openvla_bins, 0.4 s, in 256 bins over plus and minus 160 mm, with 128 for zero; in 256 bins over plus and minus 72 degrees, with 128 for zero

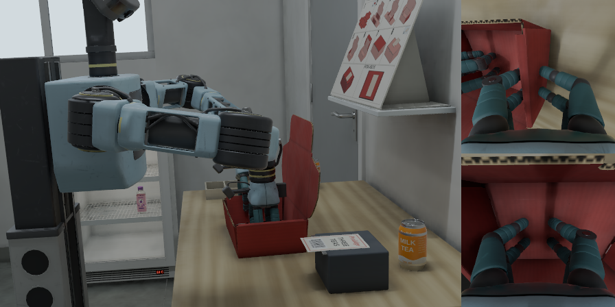R 78 191 1233, 5 98 18, -12 -18 98, 28, tips 19 -22 131, 19 23 131, -19 23 131, -19 -22 131. L 56 140 1379, 10 97 -23, -9 24 97, 8, tips 19 8 124, 19 -16 129, -19 -16 129, -19 7 123. Base. Camera 433, -5 -98 -18

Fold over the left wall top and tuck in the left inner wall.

128 128 128 128 128 128 63 128 128 128 128 127 128 128 127 128 128 128 128 128 124 128 128 128 127 1 128 125 126 128 131 125 128 131 126 128 125 125 128 128 128
